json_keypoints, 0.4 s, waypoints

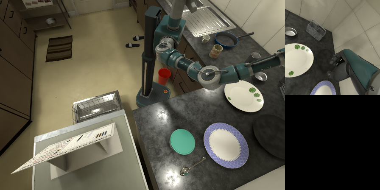R 677 -224 1217, -1 -9 -100, 98 21 -3, 25, tips 15 27 125, 21 67 126, 4 67 125, -12 67 121, -27 70 109. Base. Camera 199 -811 1729, -19 44 -88, 91 42 1
{"arm": {"points": [678.1, -213.3, 1336.3, 654.6, -229.2, 1217.5, 698.7, -219.5, 1216.1], "thumb": [15.3, 26.5, 124.6], "index": [20.7, 66.5, 125.6], "middle": [4.1, 66.9, 125.2], "ring": [-12.5, 67.2, 121.1], "little": [-27.2, 69.6, 109.0]}, "base": [0.0, 0.0, 0.000]}

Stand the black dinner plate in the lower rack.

{"arm": {"points": [689.1, -242.6, 1183.0, 706.1, -249.3, 1062.2, 749.0, -252.3, 1077.0], "thumb": [15.1, 26.1, 124.4], "middle": [3.4, 67.4, 125.2], "ring": [-12.5, 67.1, 121.2], "little": [-27.3, 69.4, 109.0]}}
